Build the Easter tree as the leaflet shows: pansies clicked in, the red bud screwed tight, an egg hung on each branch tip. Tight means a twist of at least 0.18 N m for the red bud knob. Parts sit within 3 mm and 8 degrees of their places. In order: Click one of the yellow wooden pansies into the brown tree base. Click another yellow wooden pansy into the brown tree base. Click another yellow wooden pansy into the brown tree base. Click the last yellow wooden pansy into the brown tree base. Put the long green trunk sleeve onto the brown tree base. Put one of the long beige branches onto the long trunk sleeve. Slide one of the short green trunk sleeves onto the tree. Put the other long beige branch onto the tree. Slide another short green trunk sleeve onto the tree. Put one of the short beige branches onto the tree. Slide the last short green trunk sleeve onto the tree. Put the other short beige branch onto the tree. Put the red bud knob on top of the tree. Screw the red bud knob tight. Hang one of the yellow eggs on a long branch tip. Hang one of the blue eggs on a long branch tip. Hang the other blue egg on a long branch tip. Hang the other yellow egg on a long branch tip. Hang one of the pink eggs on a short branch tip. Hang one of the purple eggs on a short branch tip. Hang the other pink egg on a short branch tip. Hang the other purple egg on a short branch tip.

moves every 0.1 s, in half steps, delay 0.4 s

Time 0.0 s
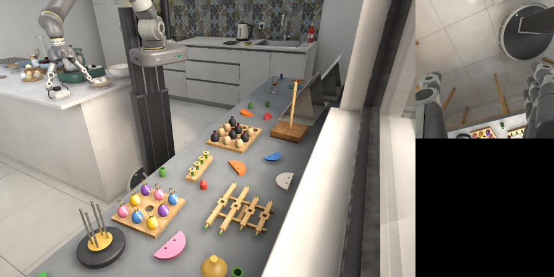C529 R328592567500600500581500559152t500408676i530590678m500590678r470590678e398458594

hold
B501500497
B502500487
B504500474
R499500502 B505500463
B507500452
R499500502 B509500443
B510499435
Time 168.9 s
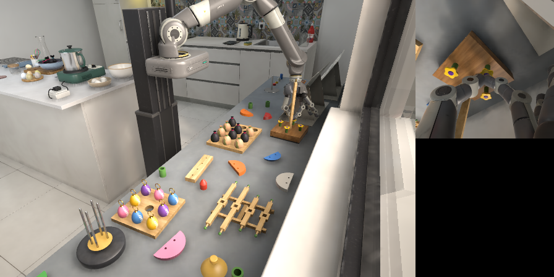C529 R606646566499597475599505515000t500489675i530612667m500506676r470612668e545502593

R492510499i500496502r500495503
R493506500r500495502
R493500500i500498500r500497501
R494498499i500498501
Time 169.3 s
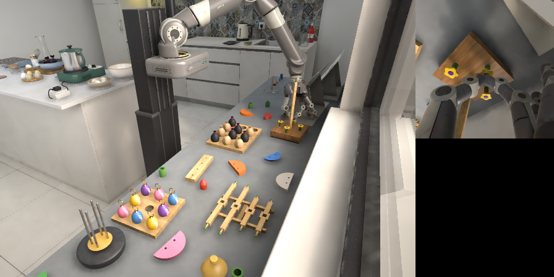C529 R606646566499597475599505515000t500489675i530602673m500506676r470603672e545502593

R497498500i500497501r500497501
Ri500497501
R500498500r500497501
hold
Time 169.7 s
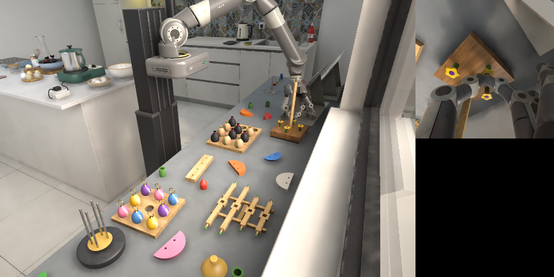C529 R605646566498597475599506515000t500489675i530598675m500507677r470598675e545502593

Rt500514493m500478489
R502500499499500498500t500506496i500508496m500488493r500508496
R503500500499500496500t500492499i500520489m500507499r500517491
R506502501500502490500t500484500i500522487m500520501r500526484
R508502501501504487500t500483501i500520486m500521502r500521486
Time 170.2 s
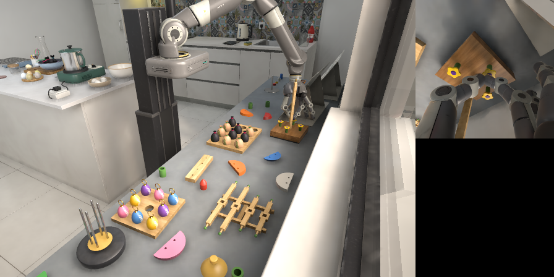C529 R605646566498597475599506515000t500489675i530595676m500507677r470595676e545501593

R507510502502504489500t500486501i500514489r500515489
R504516502500502493500
R502518499499500496500
R500514500
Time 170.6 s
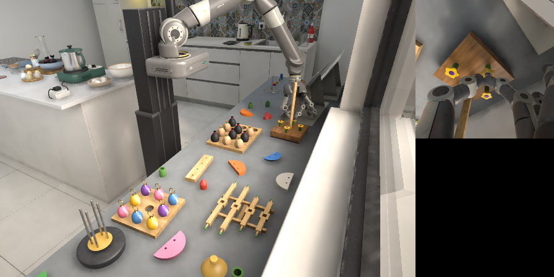C529 R606646566503597475599501514012t500481675i530613666m500516677r470614665e544501594

R500510500
R500506500r500502498
hold
R500500500
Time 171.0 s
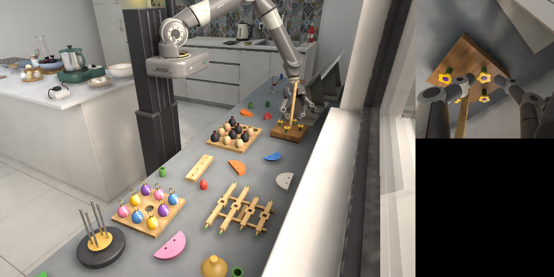C529 R607649566507596475599496513034t500471676i530624657m500528678r470623658e545503595

hold
hold
Rt500504501m500494500r500502498
hold
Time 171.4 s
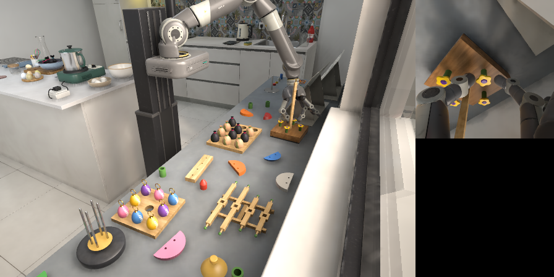C529 R607650566507596475599496513034t500470675i530624657m500528678r470623659e545503595

Rt500504500
Rt500506500m500494500
Rt500501500m500494500
Rt500501499m500499499
Rt500501499i500499501m500499499r500502498
Ri500498502r500501499
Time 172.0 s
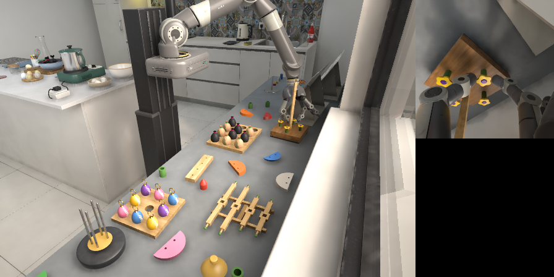C529 R607650566507597475599496513025t500474676i530624657m500522678r470622659e545503595

Ri500497503
Rr500501499
Ri500498502
hold
Ri500500499
hold
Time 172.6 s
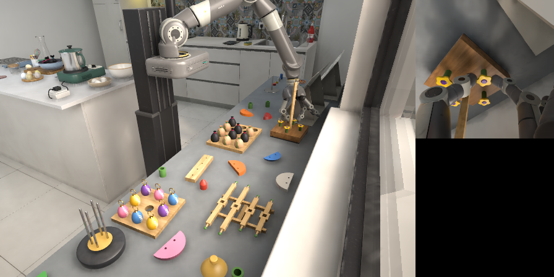C529 R607650566507597475599496513024t500474676i530622660m500522678r470620661e545503595

Ri500501499
Ri500500501
R500498500
R500496500
Ri500500499
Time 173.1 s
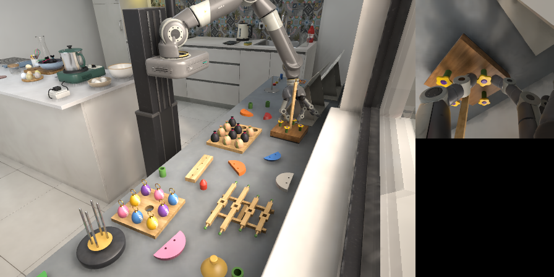C529 R607650566507597475599496513024t500474676i530622659m500522678r470620661e545503595

hold
R499498498
hold
hold
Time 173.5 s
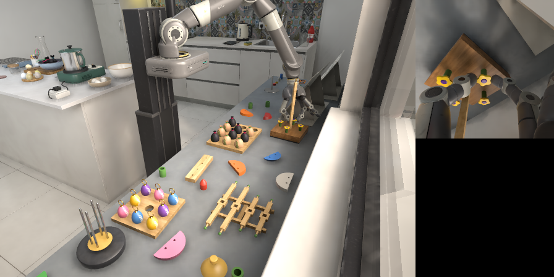C529 R607650566507597475599496513024t500474676i530619662m500522678r470620661e545503595

R500500500
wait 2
Rt500501500i500503498m500499500r500501499
Rt500499500i500501500m500499500r500501500
Rt500498500m500502500
Rt500497500m500503500r500501499
Rt500496500m500505500
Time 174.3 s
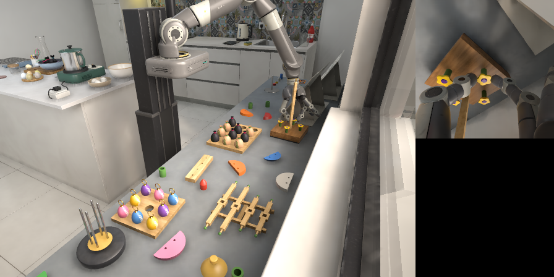C529 R607650566507596475599496513024t500474676i530617664m500522678r470619662e545503595

Rt500498500i500502498m500505500r500501499
Ri500505495r500503498
Ri500506495r500504497
Ri500505496r500504497
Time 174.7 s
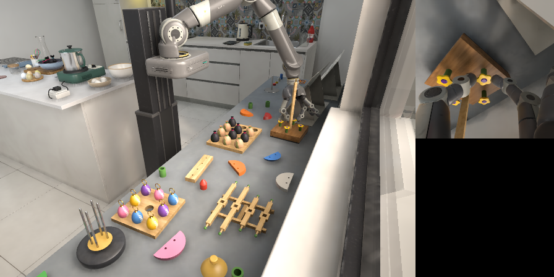C529 R607650566507596475599496513028t500472676i530616664m500524678r470620661e545503595

Ri500505496r500502498
Ri500505495
Ri500504496
Ri500504496
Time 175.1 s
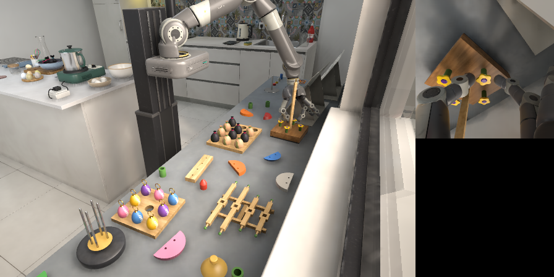C529 R607650566507596475599496513034t500470676i530618663m500528678r470623658e545503595

R499496498i500503497
R499488498
R496478498
R492466499i500503497
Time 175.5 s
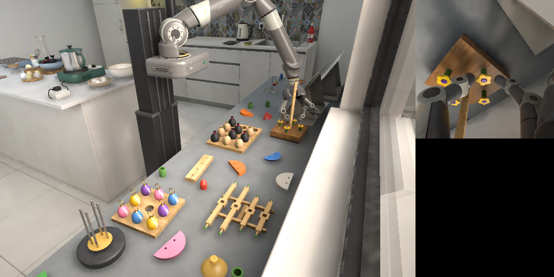C529 R607650566507596475599496513034t500470676i530620661m500528678r470624657e545503595

R477466502500506500500i500503497
R456474508500514500500i500503497
R435484516500516500500i500503497
R420488527498514501500
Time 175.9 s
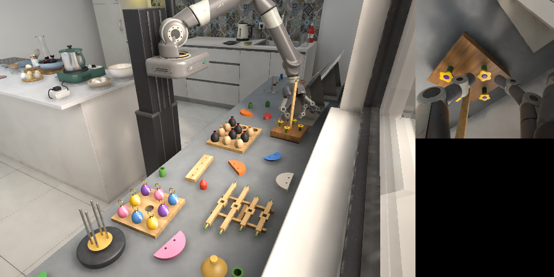C529 R606645566507596475599496513034t500470676i530619662m500528678r470624657e543499595

R412488535500510503500
R410484539501502502500
R420482529501490502500i500506495
R442480508501476502500
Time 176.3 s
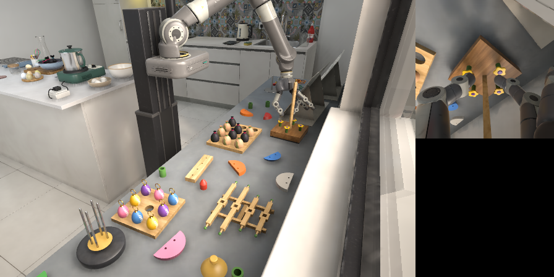C529 R593641570505596474600495502034t500470676i530616664m500528678r470624657e537491601

R463480490501468502500
R476480481501464502500i500505496
R479482478501464502500i500505496
R479482481501464502500i500505496
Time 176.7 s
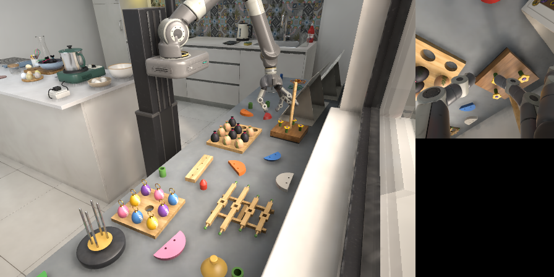C529 R576637576507597475599495510034t500470676i530617663m500528678r470624657e529481605

R477484472501464502500i500504496
R472484459501466502500
R466486441503472500500
R463488423503480500500
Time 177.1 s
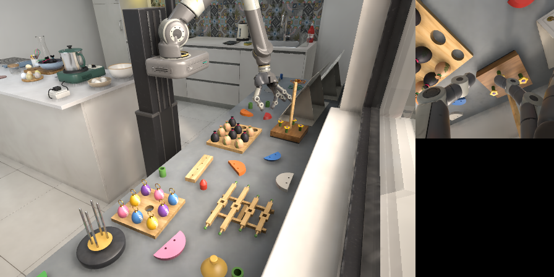C529 R571633572513597479593496537034t500470676i530622660m500528678r470624657e525475599

R461492410500490500500
R460498405
R464500407497500500500
R465500409
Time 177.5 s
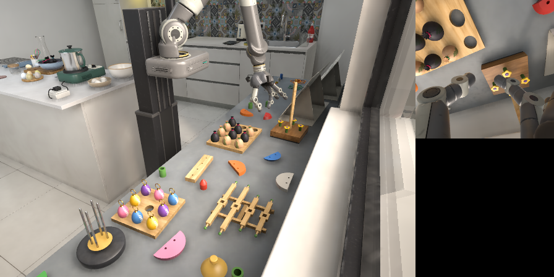C529 R564630559517597483582496556034t500470676i530624657m500528678r470624657e523469585

R464502407
R464502405499502498500
R464502405
R467502408496502498500
